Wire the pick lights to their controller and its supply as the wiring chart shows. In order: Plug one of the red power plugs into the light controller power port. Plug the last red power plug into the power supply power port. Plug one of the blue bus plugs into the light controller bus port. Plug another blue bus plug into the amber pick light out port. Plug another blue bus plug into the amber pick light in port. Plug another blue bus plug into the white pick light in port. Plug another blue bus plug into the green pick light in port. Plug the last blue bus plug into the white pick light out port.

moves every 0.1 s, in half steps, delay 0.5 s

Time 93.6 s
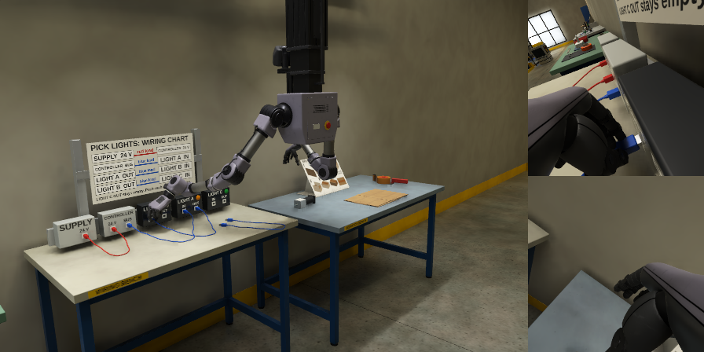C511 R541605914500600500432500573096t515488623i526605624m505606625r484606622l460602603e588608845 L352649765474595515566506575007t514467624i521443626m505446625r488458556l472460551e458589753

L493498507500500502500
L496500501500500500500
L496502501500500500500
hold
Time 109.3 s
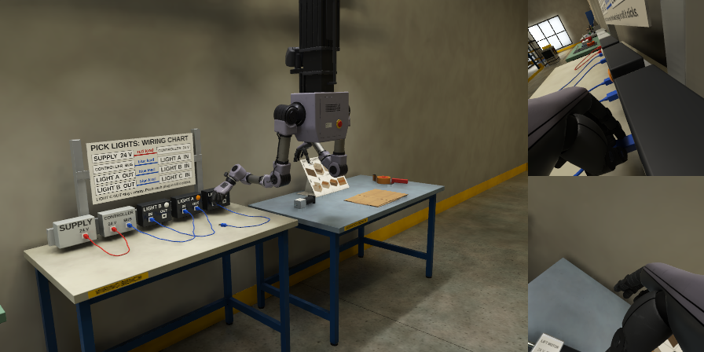C511 R559605932500600500432500573096t515488623i526605624m505606625r484606622l460602603e607608864 L426648838473596512564509576007t513464624i522440627m505443626r488457556l472460550e518606801

hold
L502504498m500520489
L500504498t505473488i499516493m500512493r500501502l500501502
L500504498t503494497i500501498m500498498r500503506l500501504
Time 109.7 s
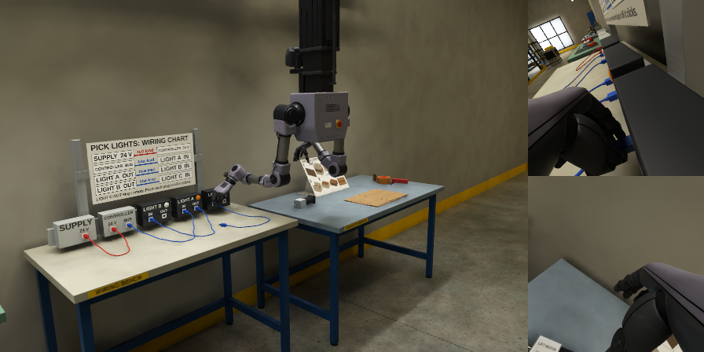C511 R559604933500600500432500573096t515488623i526605624m505606625r484606622l460602603e607608864 L425648838473596510564510576007t513464624i521441626m505443626r488457556l472460550e518606800

L500502498t502510500i501490499m500487500r500502506l501503506
L503490495t501512500i501488499m500486500r500501506l501502506
L508474488t501513501i501489500m500488501r500500505l500501505
L519466472500496500500t500506500i500496500m500496500
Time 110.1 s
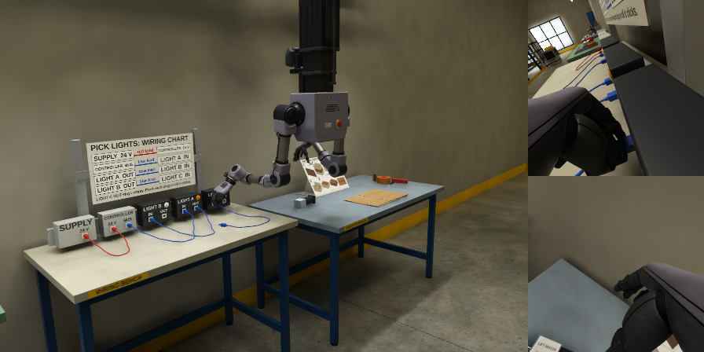C511 R559604933500600500432500573096t515488623i526605624m505606625r484606622l460602603e607608864 L425648838473596510564510576007t513465624i521441626m505443626r488457556l472460551e518606800

L525466452502494498500
L531480431502492498500t500499500i500501500m500501500
L535492418502490498500
L537498411504488497500
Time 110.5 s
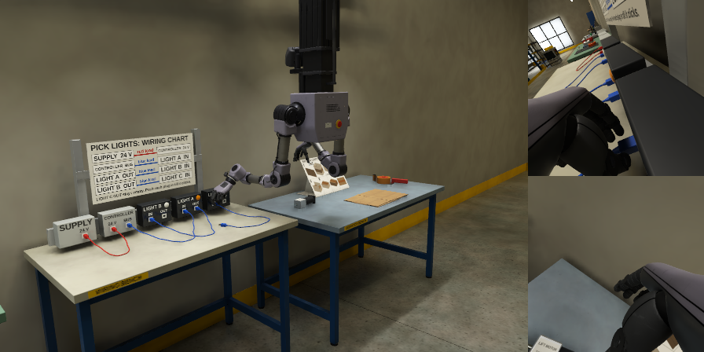C511 R559604933500600500432500573096t515488623i526605624m505606625r484606622l460602603e607608864 L426646836473596510564510576031t515476624i523429625m505430625r489460564l473463558e519606799

L537500409504488497500
L537500409502486498500
L537500411502486498500
L535500411504488497500
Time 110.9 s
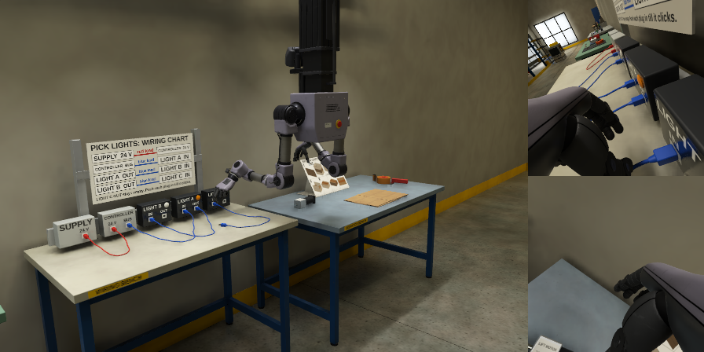C511 R559604933500600500432500573096t515488623i526605624m505606625r484606622l460602603e607608864 L433641822474596510560508580033t515477624i523429625m505429625r489459566l473463559e524608788

L535500411504488497500
L537500409502488498500
L536502413501488496500
L525518420501488496500
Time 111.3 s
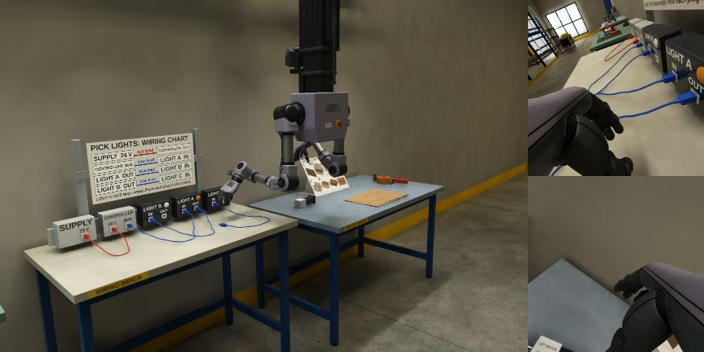C511 R559604933500600500432500573096t515488623i526605624m505606625r484606622l460602603e607608864 L442641800475596510551504586032t515477624i523429625m505429625r489459566l473463559e529606768

L514538426502488498500
L501548453502492500500
L491548475502494498500
L490532492
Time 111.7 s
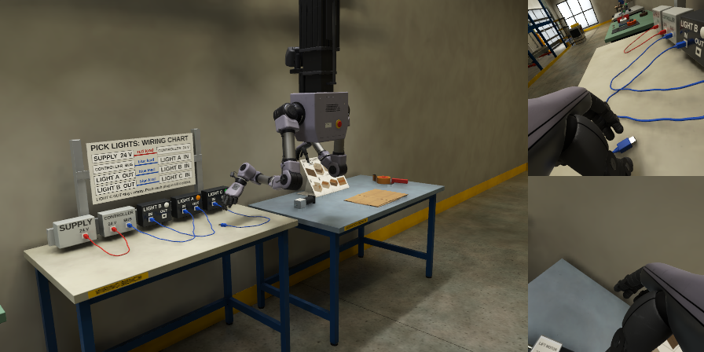C511 R559604933500600500432500573096t515488623i526605624m505606625r484606622l460602603e607608864 L449642781476597510543502590032t515477624i523429625m505429625r489459566l473463559e530597745

hold
L502502500500500500500
hold
L498502502
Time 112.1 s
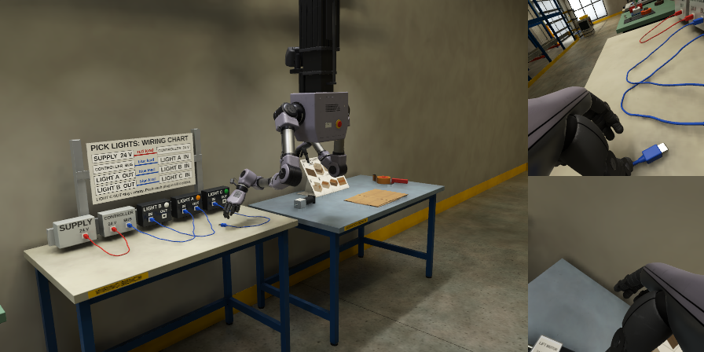C511 R559604933500600500432500573096t515488623i526605624m505606625r484606622l460602603e607608864 L449652772476597510537500593032t515477624i523429625m505429625r489459566l473463559e528591735

L489514514
L478526525t500499500i500501500m500502500
L477530527500500502500t500496500i500504500m500505500
L483530518m500505500
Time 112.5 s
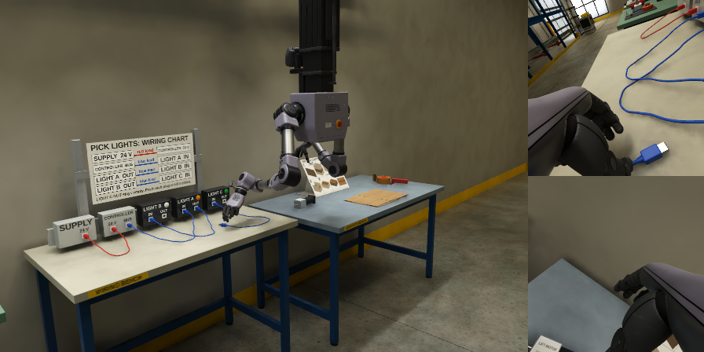C511 R559604933500600500432500573096t515488623i526605624m505606625r484606622l460602603e607608864 L449652772476597510537500593032t515477624i523429625m505429625r489459566l473463559e528591735

L491528508t499496500i500504500m500505500
L498522502t499496500i500504500m500505500
L500512500t500496500i500504500m500505500
L500504500t500496500i500504500m500505500
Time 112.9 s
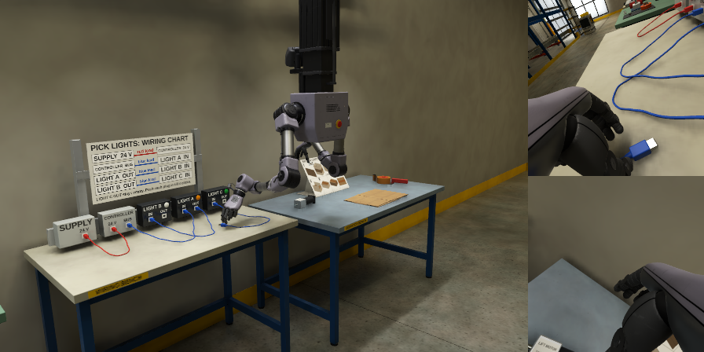C511 R559604933500600500432500573096t515488623i526605624m505606625r484606622l460602603e607608864 L445657776476597510537500593029t516476624i522431625m505432625r489459566l473463559e527595742

Lt500496500i500504500m500505500
Lt500496500i500504500m500505500
Lt500496500i500505500m500505500
Lt500501500i500499500m500502500
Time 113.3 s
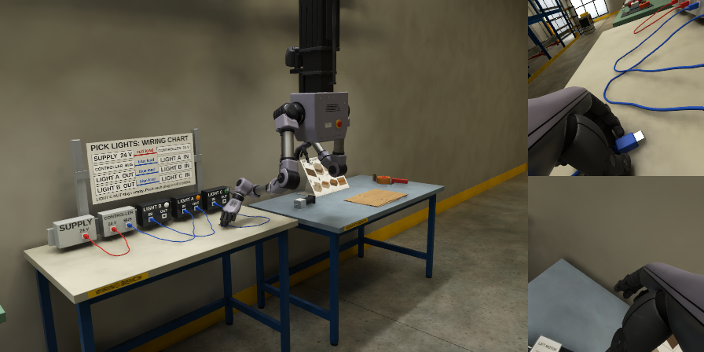C511 R559604933500600500432500573096t515488623i526605624m505606625r484606622l460602603e607608864 L444661777476597510537500593018t515471624i522436625m505438625r489459566l473463559e527597746

Lt501486495i500506498m500506497r500500499l500500499
Lt503471488i499513495m500512493r500500497l500500497
Lt505462481i498519492m500517490
Li498520492r500500497l500500497
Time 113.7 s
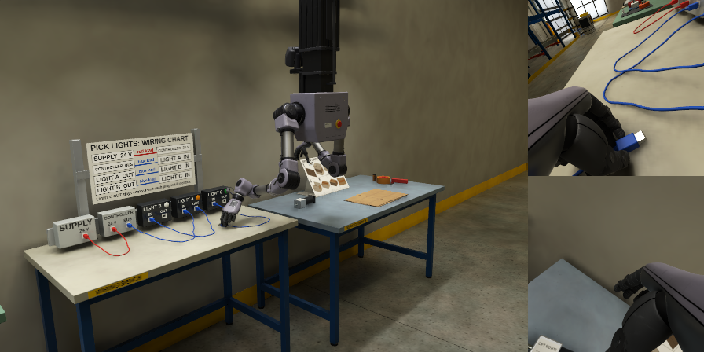C511 R559604933500600500432500573096t515488623i526605624m505606625r484606622l460602603e607608864 L444661777476597510537500593011t515468625i522439626m505443625r489459566l473463559e527597746

L502498500r500500497l500500498
L505488495m500517491l500500498
L508472490t505464481i498521491m500518490r500500497l500500498
L503446485500504500500
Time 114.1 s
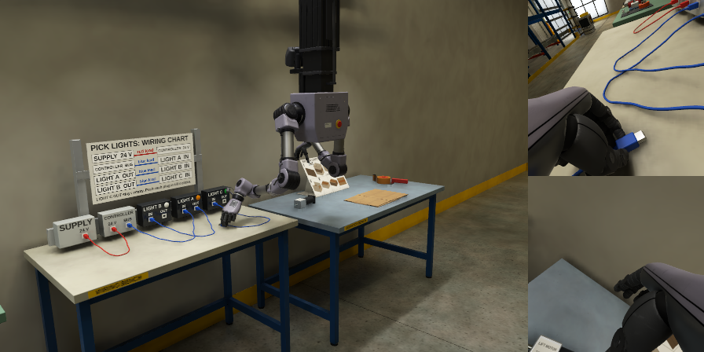C511 R559604933500600500432500573096t515488623i526605624m505606625r484606622l460602603e607608864 L444661777476597510537500593008t515465624i522440625m505444625r489459563l473463557e527597746

L496426480498508500500r500499497l500499498
L478416482498510500500
L458420486498510500500
L431448493498512500500t505464481r500499499l500499499
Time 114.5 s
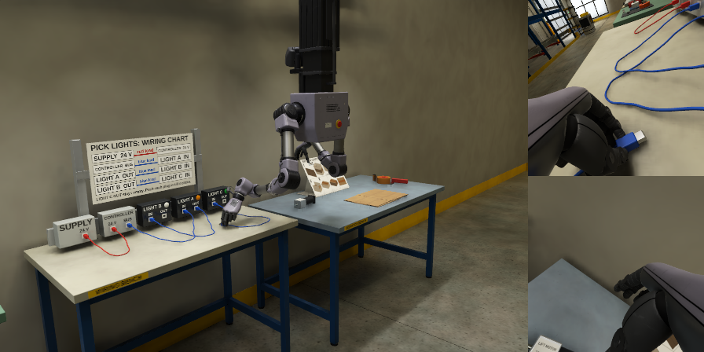C511 R559604933500600500432500573096t515488623i526605624m505606625r484606622l460602603e607608864 L445657776476597510538500593007t515464623i522440625m505444625r489459559l473462554e528596743

L410476499498512500500
L401494503498510502500
L399498506496510503500r500499499l500499499
L401500505496512501500
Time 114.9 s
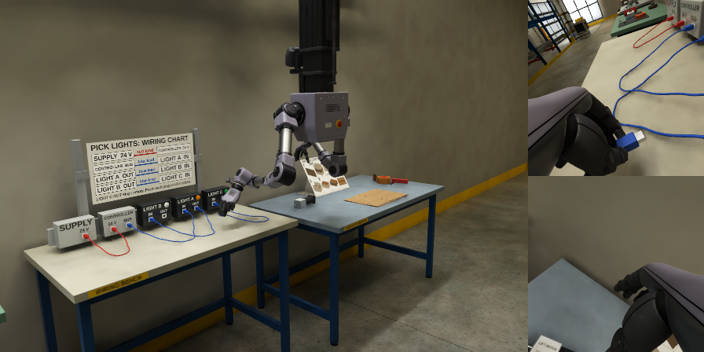C511 R559604933500600500432500573096t515488623i526605624m505606625r484606622l460602603e607608864 L441642772476596510543501590007t515464623i522440625m505444625r488458557l473462552e517585729

L401500503498512502500
L401500503498510502500
L401500503498510502500
L399500506498510502500
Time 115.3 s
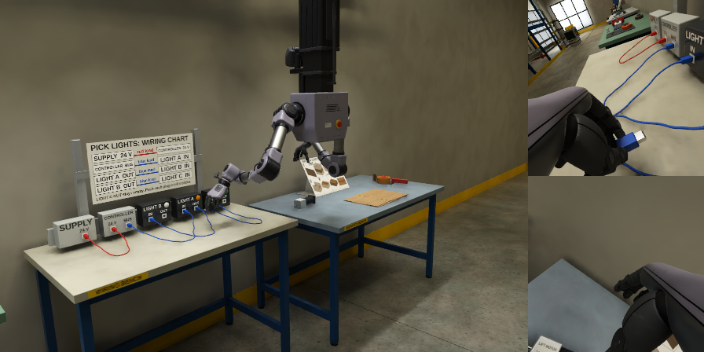C511 R559604933500600500432500573096t515488623i526605624m505606625r484606622l460602603e607608864 L420639773476596511551503586007t514464623i522440625m505444625r488457556l472461551e500581730

L403502503498510502500
L408516500498512502500
L416532496496512503500
L445544490496508503500
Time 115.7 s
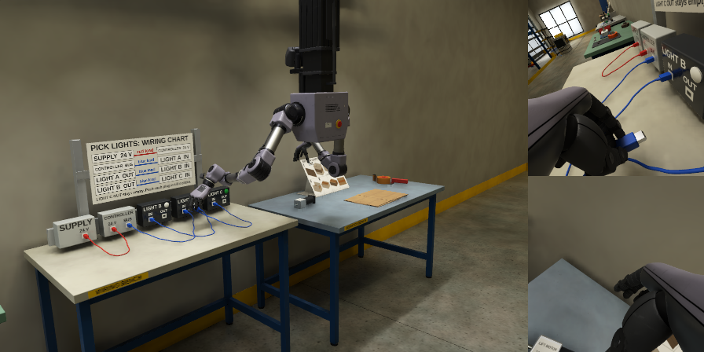C511 R559604933500600500432500573096t515488623i526605624m505606625r484606622l460602603e607608864 L396639774477596512558504581007t514464623i522440625m505444625r488457556l472460551e489583739

L473548489498506502500
L492534491
L500514498
hold
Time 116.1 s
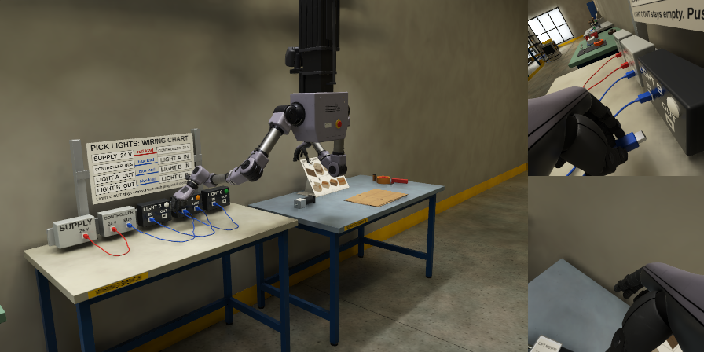C511 R559604933500600500432500573096t515488623i526605624m505606625r484606622l460602603e607608864 L377643774477597512565506576007t514464623i522440625m505444625r488457556l472460551e480586753

hold
hold
hold
L489502508501506504500
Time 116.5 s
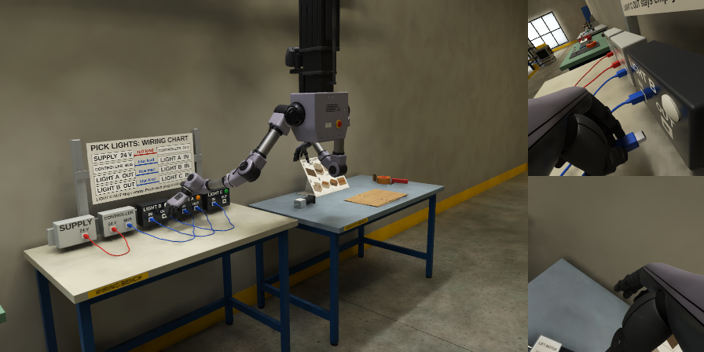C511 R559604933500600500432500573096t515488623i526605624m505606625r484606622l460602603e607608864 L374648772476596513566506575007t514464623i522440625m505444625r488457556l472460551e479588758

L479502518501510506500
L478502521
L480500520500502502500
L483500518
L487500515
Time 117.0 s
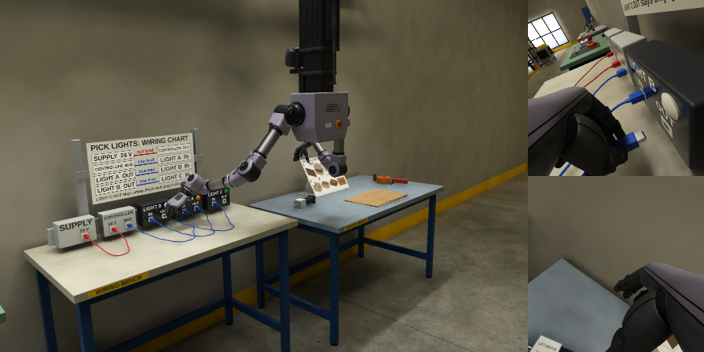C511 R559604933500600500432500573096t515488623i526605624m505606625r484606622l460602603e607608864 L374649772476596513566507574007t514464623i522440625m505444625r488457556l472460551e479588759

L489498514
L491498514500502502500
L490498520502502502500
L487494527505502503500
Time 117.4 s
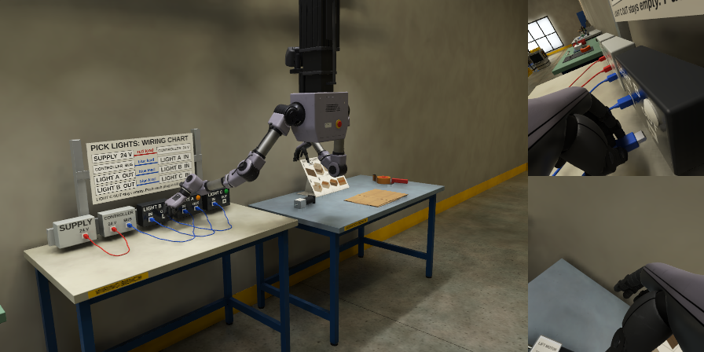C511 R559604933500600500432500573096t515488623i526605624m505606625r484606622l460602603e607608864 L369649777474596514569508572007t514464623i522440625m505444625r488457556l472460551e476588765

L483492530507502503500
L482492534507504505500
L481490536
L481490538
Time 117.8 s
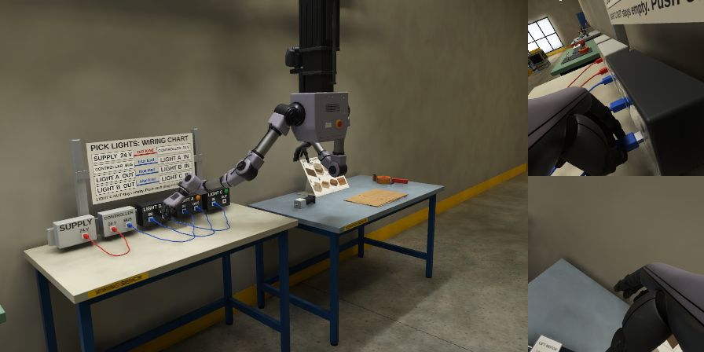C511 R559604933500600500432500573096t515488623i526605624m505606625r484606622l460602603e607608864 L368649779474596514570509571007t514464623i522440625m505444625r488457556l472460551e475588769

L481490538507504505500
L481490536
L485492527505502503500
L489494516500502502500
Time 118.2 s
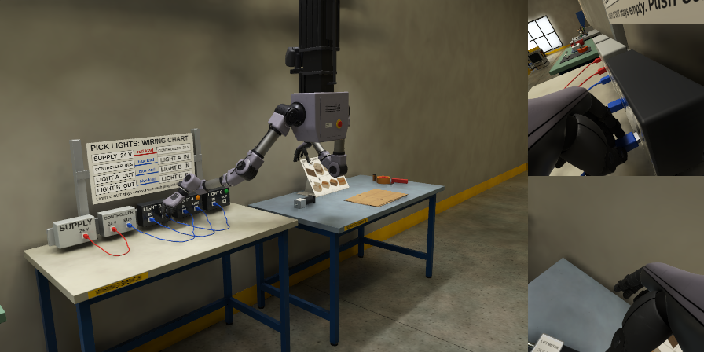C511 R559605932500600500432500573096t515488623i526605624m505606625r484606622l460602603e607608864 L367649780474595515569508572007t514464623i522440626m505444625r488457556l472460551e474588770

L493498507500502502500
L496500501500500500500
L496500501
hold
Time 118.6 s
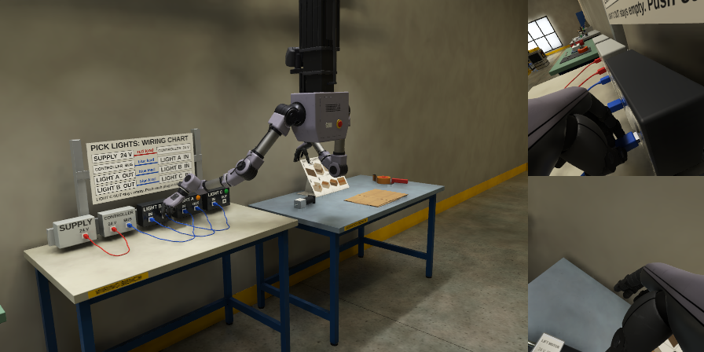C511 R559605932500600500432500573096t515488623i526605624m505606625r484606622l460602603e607608864 L367649780474596514569508572007t514464623i522439626m505444625r488457556l472460551e474588771

hold
L502500498
L507502493
L513502483
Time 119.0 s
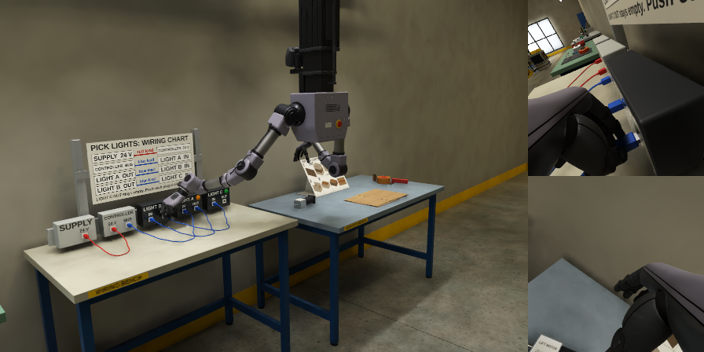C511 R559604933500600500432500573096t515488623i526605624m505606625r484606622l460602603e607608864 L367649779475596513569508572007t514464623i522440625m505444625r488457556l472460551e474588770

L522502475
L530500466497502496500
L530496468499504494500
L518496480
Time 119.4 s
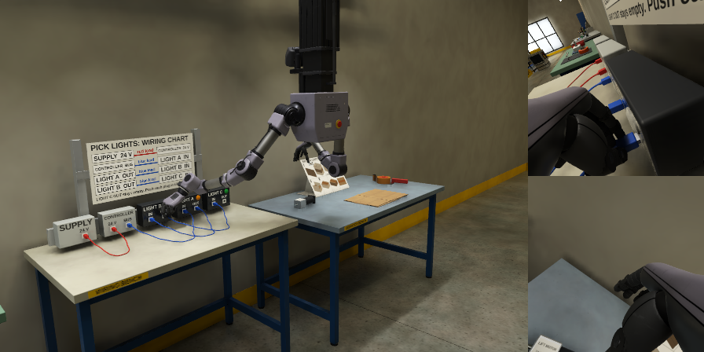C511 R559604933500600500432500573096t515488623i526605624m505606625r484606622l460602603e607608864 L367649779474596514569508572007t514464623i522440625m505444625r488457556l472460551e475588769

L509498492500502498500
hold
hold
L491500508500500498500
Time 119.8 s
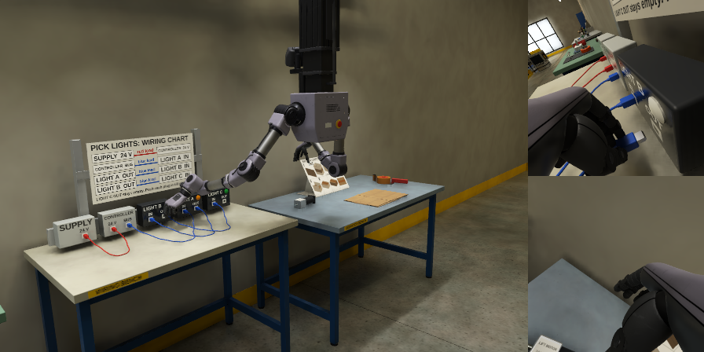C511 R559604933500600500432500573096t515488623i526605624m505606625r484606622l460602603e607608864 L374648772477596513570507571007t514464623i522440625m505444625r488457556l472460551e479588759

L483500518500498498500
L480500522500498498500
L482500520500498498500
L490500510
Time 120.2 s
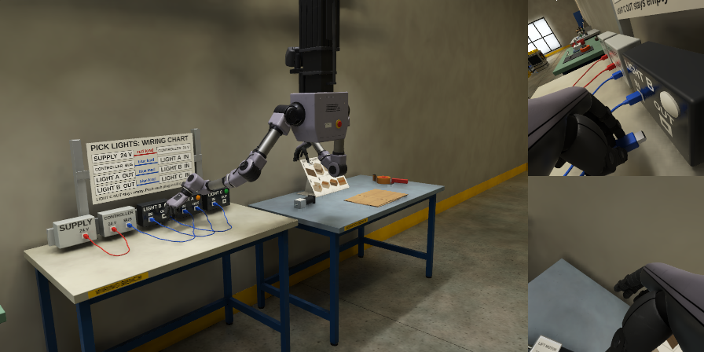C511 R559604933500600500432500573096t515488623i526605624m505606625r484606622l460602603e607608864 L374648772477596513571507570007t514464623i522440625m505444625r488457556l472460551e479587757

L497500505
L500500500
hold
hold
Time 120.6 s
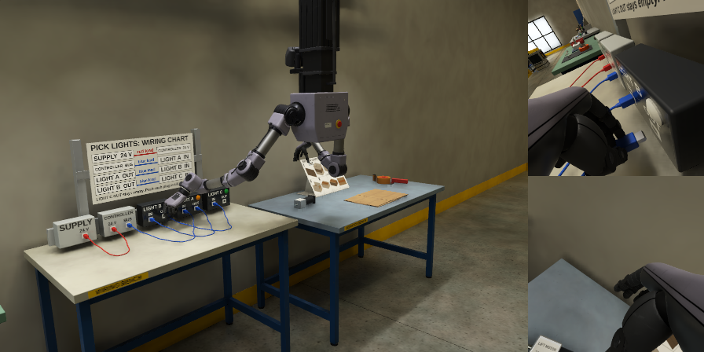C511 R559604933500600500432500573096t515488623i526605624m505606625r484606622l460602603e607608864 L370648776479597513570506571007t514464623i522440625m505444625r488457556l472460551e476587764

L498500502499498504500
L497500507500496508500
L494502511
L490502512
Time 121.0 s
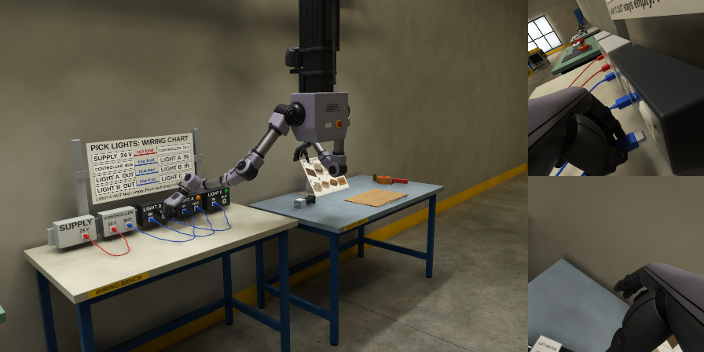C511 R559604933500600500432500573096t515488623i526605624m505606625r484606622l460602603e607608864 L370649776479597513570506571007t514464623i522440625m505444625r488457556l472460551e476588765

L488498513
L490498512
L492498512502500502500
hold
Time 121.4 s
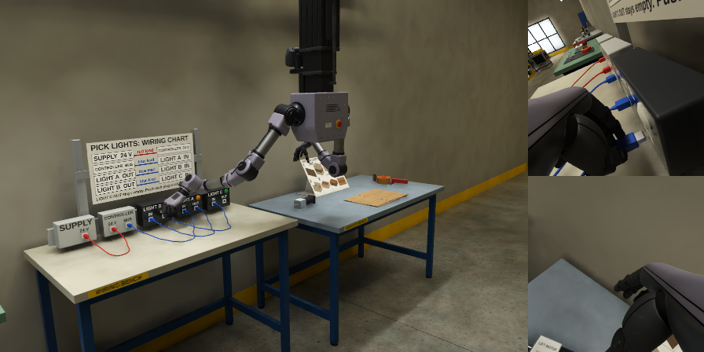C511 R559604933500600500432500573096t515488623i526605624m505606625r484606622l460602603e607608864 L369649778475596512568509572007t514464623i522440625m505444625r488457556l472460551e476588767

hold
hold
L491496518502502502500
L487494529505504503500
